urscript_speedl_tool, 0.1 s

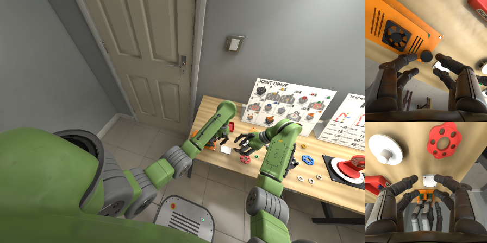R 319 640 320, -43 89 15, -33 0 -95, 31, tips 19 -24 147, 18 24 146, -18 23 146, -18 -23 147. L 197 640 352, 2 100 -8, 97 0 23, 36, tips 19 26 147, 18 -26 146, -18 -24 147, -18 24 147. Base. Camera 701, 0 79 62, 100 0 0

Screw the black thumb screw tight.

speedl(in_tool([0.000, 0.000, 0.000, 0.00, 0.00, 0.00]), a=5) # right
rq_move(192) # right
set_thumb([0.000, 0.000, 0.000]) # right
set_index([0.000, 0.000, 0.000]) # right
set_middle([0.000, 0.000, 0.000]) # right
set_ring([0.000, 0.000, 0.000]) # right
speedl(in_tool([0.001, 0.029, -0.010, -0.12, -0.01, -1.65]), a=5) # left
rq_move(187) # left
set_thumb([0.000, 0.000, 0.000]) # left
set_index([0.000, 0.000, 0.000]) # left
set_middle([0.000, 0.000, 0.000]) # left
set_ring([0.000, 0.000, 0.000]) # left
set_base([0.000, 0.000, 0.00])
